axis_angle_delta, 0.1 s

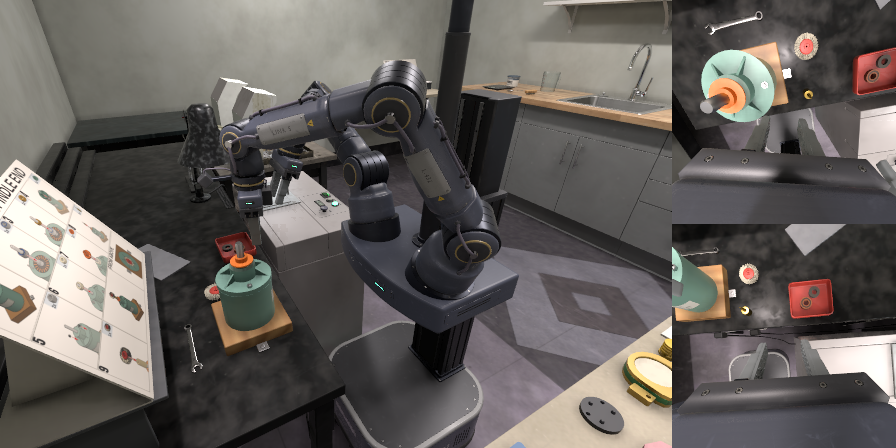R 335 -241 953, 38 0 -93, 0 -100 0, 48. L 446 -68 952, 0 0 -100, -29 -96 0, 39. Base. Camera 609 622 1366, -41 -77 -49, -88 48 0

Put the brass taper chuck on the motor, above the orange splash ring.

right position: 0.0 0.0 0.0
left position: -0.6 -3.1 -4.3; rotation: 0.04 0.04 -1.00 1.5
base: 0.0 0.0 0.0
